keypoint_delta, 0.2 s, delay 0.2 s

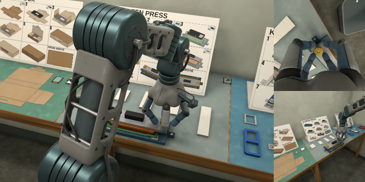R 98 586 625, 0 100 0, -99 0 11, 39, tips 0 -30 158, 31 0 158, 0 27 156, -31 0 157. Camera 647, 1 60 80, 100 -2 0

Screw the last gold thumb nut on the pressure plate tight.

R501502502497499534502499463t500500500i499500500m500503502r501500500
